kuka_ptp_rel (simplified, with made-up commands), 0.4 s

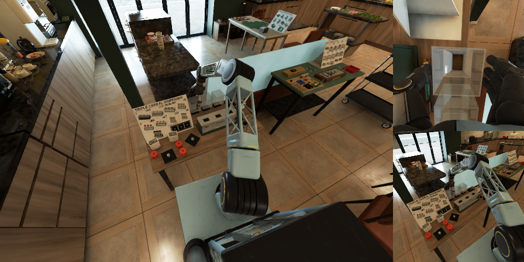R joints 24 66 29 61 -14 60 -9, 909 -79 128, -3 26 -97, 99 11 0, 121, tips 0 -73 176, 30 71 178, 0 71 179, -30 71 178. Torso joints 555. Base. Camera 11 181 937, 57 -18 -80, -30 -96 0

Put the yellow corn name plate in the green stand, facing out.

PTP_REL {A1 0.08, A2 -0.84, A3 0.10, A4 0.18, A5 0.23, A6 0.60, A7 0.08}
GRIP(123.0)
